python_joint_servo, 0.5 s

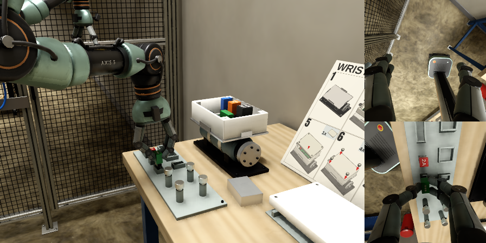R joints -26 12 112 8 -81 34, 292 -298 51, 9 -5 -100, 87 -49 10, 10, tips 0 -14 145, 12 13 146, -12 13 146. L joints 28 9 87 9 -115 89, 547 297 242, 0 0 -100, 0 -100 0, 126, tips 0 75 145, 12 -74 147, -12 -74 147. Torso joints 932. Base. Camera -212 -764 384, 74 57 -34, 61 -80 -1
right.servo_j([-0.458, 0.212, 1.956, 0.134, -1.406, 0.601])
right.gripper.move(0.010)
right.move_thumb(0.000, -0.014, 0.145)
right.move_index(0.012, 0.013, 0.146)
right.move_middle(-0.012, 0.013, 0.146)
left.servo_j([0.495, 0.164, 1.518, 0.160, -2.011, 1.561])
left.gripper.move(0.126)
left.move_thumb(0.000, 0.075, 0.145)
left.move_index(0.012, -0.074, 0.147)
left.move_middle(-0.012, -0.074, 0.147)
torso.move(0.932)
base.move(0.000, 0.000, 0.000)

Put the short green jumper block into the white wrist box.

right.servo_j([-0.408, 0.304, 2.107, 0.218, -1.599, 0.665])
right.gripper.move(0.000)
right.move_thumb(0.000, 0.008, 0.134)
right.move_index(0.012, -0.004, 0.139)
right.move_middle(-0.012, -0.003, 0.139)
left.servo_j([0.495, 0.163, 1.516, 0.160, -2.010, 1.561])
